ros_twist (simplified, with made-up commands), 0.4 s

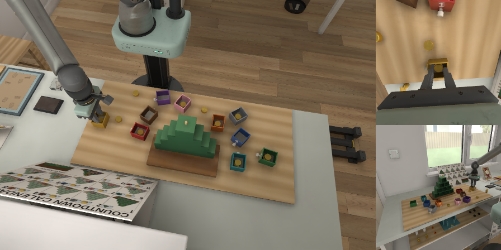R 496 -30 55, 0 0 -100, 100 1 0, 25. Base. Camera 855 366 819, -45 -7 -89, -18 98 2

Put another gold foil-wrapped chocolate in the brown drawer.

twist: {linear: {x: -0.002, y: -0.001, z: 0.034}, angular: {x: 0.00, y: 0.00, z: 0.00}}
gripper: {position: 0.025}
cmd_vel: {linear: {x: 0.000, y: 0.000}, angular: {z: 0.000}}
